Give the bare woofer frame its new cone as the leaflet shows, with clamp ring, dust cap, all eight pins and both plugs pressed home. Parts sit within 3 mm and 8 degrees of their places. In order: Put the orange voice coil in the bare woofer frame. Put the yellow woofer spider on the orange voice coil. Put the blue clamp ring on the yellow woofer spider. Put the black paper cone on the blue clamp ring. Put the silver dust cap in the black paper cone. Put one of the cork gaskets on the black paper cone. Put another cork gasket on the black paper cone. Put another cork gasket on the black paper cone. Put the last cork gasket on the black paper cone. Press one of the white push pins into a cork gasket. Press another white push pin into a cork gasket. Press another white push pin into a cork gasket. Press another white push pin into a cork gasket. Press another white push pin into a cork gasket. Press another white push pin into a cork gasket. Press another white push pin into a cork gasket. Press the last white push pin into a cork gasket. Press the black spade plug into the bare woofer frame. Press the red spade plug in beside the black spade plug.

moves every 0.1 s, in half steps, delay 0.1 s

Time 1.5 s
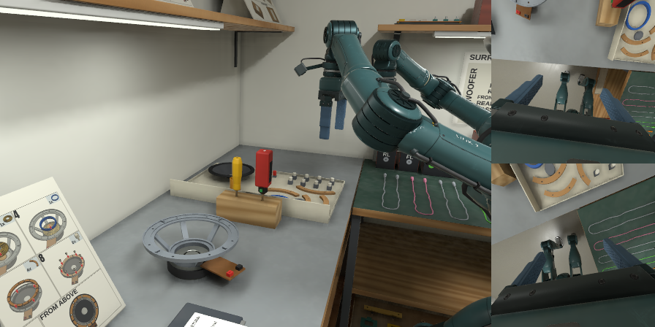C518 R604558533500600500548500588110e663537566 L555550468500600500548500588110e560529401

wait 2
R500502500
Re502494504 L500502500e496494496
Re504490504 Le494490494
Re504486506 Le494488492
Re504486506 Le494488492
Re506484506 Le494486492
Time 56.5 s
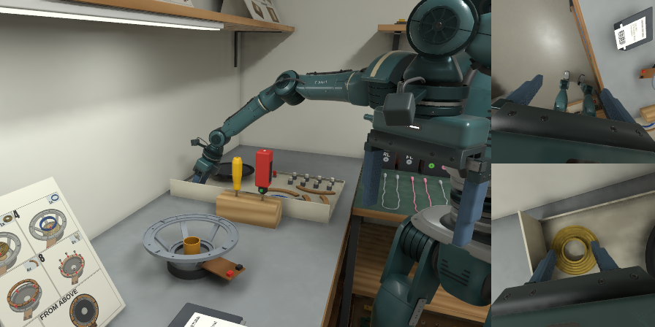C518 R461627572460590516537500593066e538532539 L553550352500600500445500583110e618511318

R500504500e502508502
R500504500
R502504502
R500502500
hold
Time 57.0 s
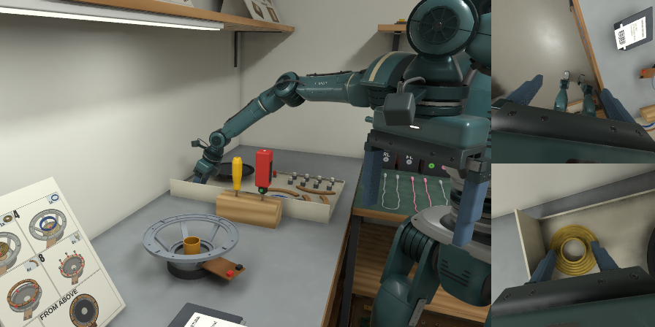C518 R461628572460590516537500593066e538533539 L553550352500600500445500583110e618511318

R500502500
hold
R498502500
R498504500
hold
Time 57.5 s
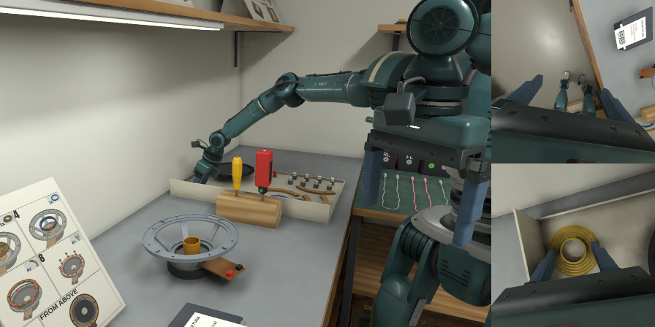C518 R461628572460590516537500593066e538533539 L553550352500600500445500583110e618511318

R500500500
hold
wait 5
R502498498
hold
hold
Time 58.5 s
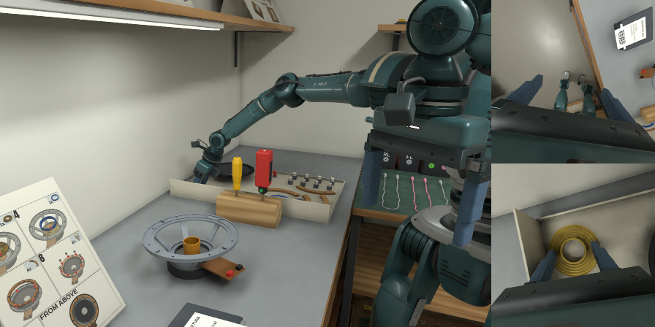C518 R461628572460590516537500593066e538533539 L553550352500600500445500583110e618511318

hold
R500500502500500500495
hold
R500500500500500500495
R498500498500500500495
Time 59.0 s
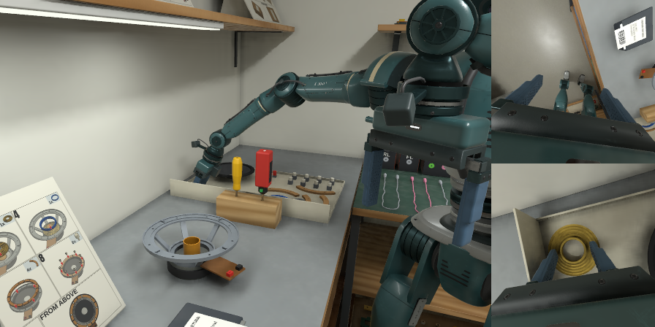C518 R461628572460590516537500593059e538533539 L553550352500600500445500583110e618511318

R498500498500500500495
R500500500500500500495
R500500500500500500495
R500500500500500500495
R500500500500500500495
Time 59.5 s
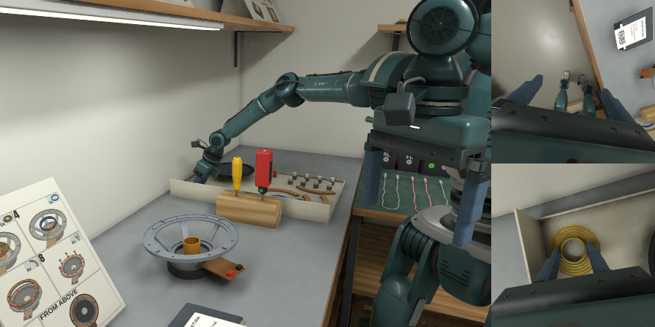C518 R461628572460590516537500593048e538533539 L553550352500600500445500583110e618511318

hold
hold
R500500500500500500495
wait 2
R500488502
R500474502
R502458506500500498500
R502444506
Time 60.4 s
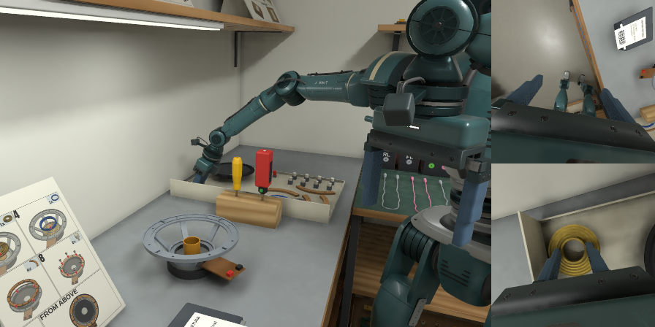C518 R461625572460590516537500593047e540532540 L553550352500600500445500583110e618511318

R504426504
R506412498
R509412477498500500500e554480533 Le500502500
R510418455
R509428437
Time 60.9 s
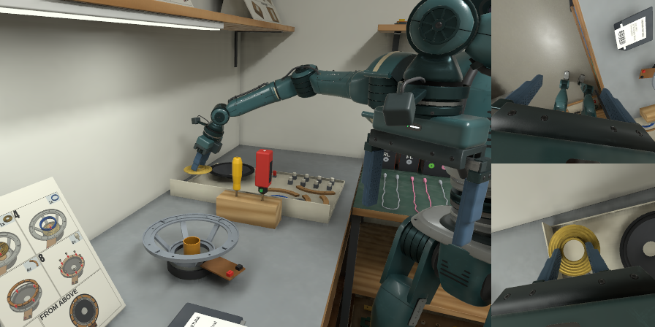C518 R463605571461591515537500593047e553527549 L553550352500600500445500583110e618511318

R504436424500500500500
R499446416
R495456412
R491464410
R489472406
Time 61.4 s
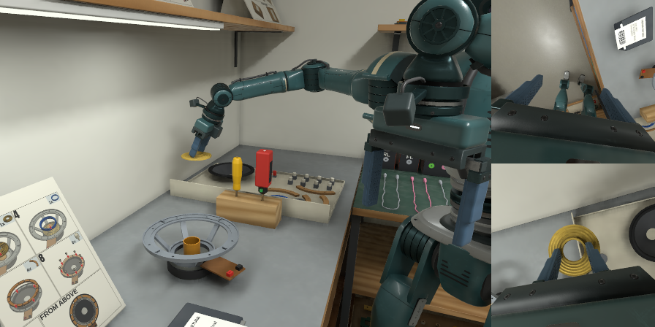C518 R464588550461591516537500593047e558524552 L553550352500600500445500583110e618511318

R491482402
R494490400
R500498400
R502502400
R502504400
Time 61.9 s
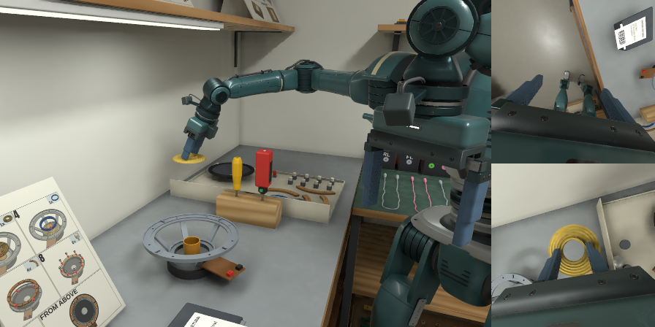C518 R462583524461591516537500593047e551525548 L553550352500600500445500583110e618511318

R505504402
R507506401
R507506401
R507508401
R509512403e451506455
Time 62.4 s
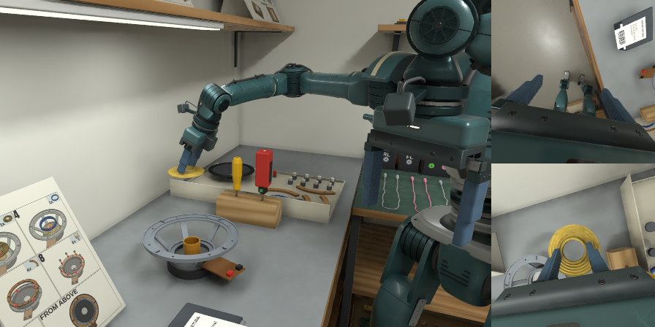C518 R463584496461591515537500593047e539527540 L553550352500600500445500583110e618511318

R513518405
R517524407
R519536409
R517544413e459514440
R516548423
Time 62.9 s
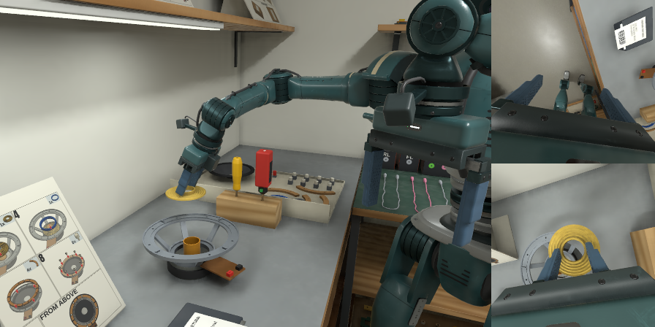C518 R467590470461591515537500593047e526531526 L553550352500600500445500583110e618511318

R514546433
R515542449
R512532465
R509520479
R505510488
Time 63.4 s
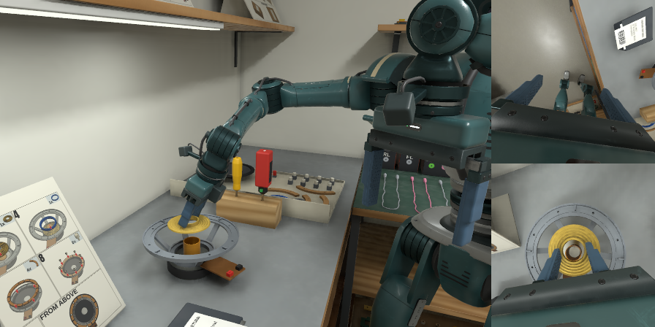C518 R471602454461591515537500593047e520535513 L553550352500600500445500583110e618511318

hold
R500502500
hold
hold
hold
R502506500e498494494
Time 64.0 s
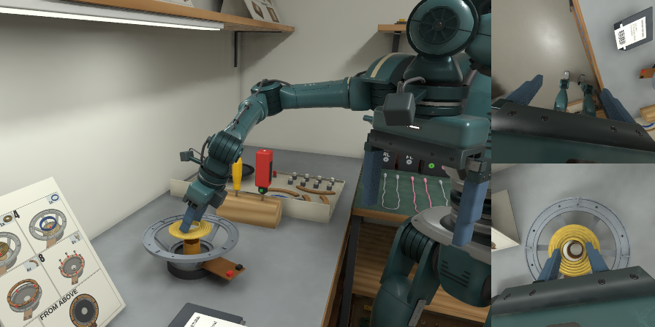C518 R472603452461591515537500593047e519536512 L553550352500600500445500583110e618511318

R502514500502500500500
R502518500
R502518500
R500516498500500502500
R500516498
